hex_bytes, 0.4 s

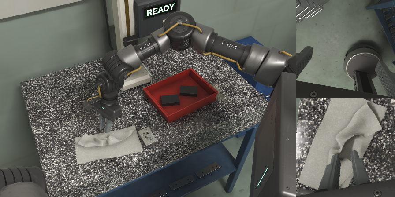R -177 859 677, -18 96 -20, -77 -1 64, 20. L -249 673 171, 0 100 0, 32 0 95, 110. Camera 940, -1 72 69, 100 1 0

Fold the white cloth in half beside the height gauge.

7AD8587B68BA7F15ABD0B800800800800800800000
